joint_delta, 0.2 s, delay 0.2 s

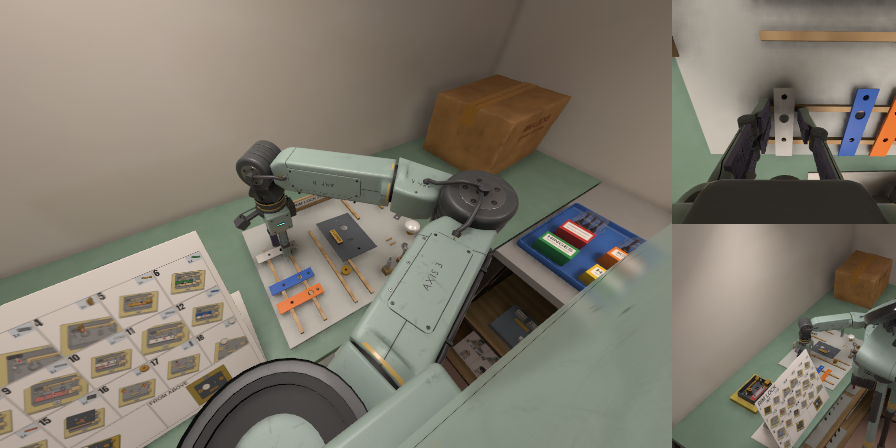R joints 76 99 -87 120 -81 88 -46, 627 -112 36, 0 0 -100, -100 0 0, 35. Torso joints 615. Base. Head -30 48. Camera 224 -40 543, 58 -34 -74, -50 -87 0

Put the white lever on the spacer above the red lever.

R500498497500496498500490 B500500500
